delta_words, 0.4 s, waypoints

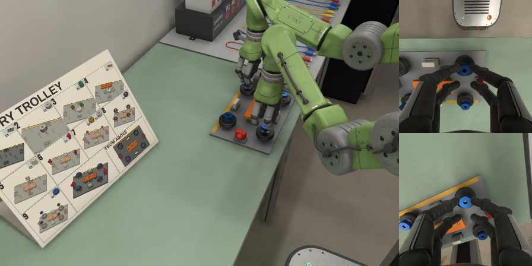R 172 709 992, 1 100 -1, 75 0 66, 20, tips 19 -18 147, 18 18 147, -18 18 147, -18 -17 146. L 191 708 789, 0 100 0, -47 0 -88, 20, tips 18 18 147, 18 -18 147, -18 -18 146, -18 18 146. Base. Camera 785, 0 69 72, 100 0 0

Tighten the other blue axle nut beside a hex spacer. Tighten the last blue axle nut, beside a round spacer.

R left 8 down 3 away 3 ccw 4 open 1t500500500i500500500m500500500r500500500 L right 6 down 4 near 4 ccw 4 open 1t500500500i500500500m500501500r500500500
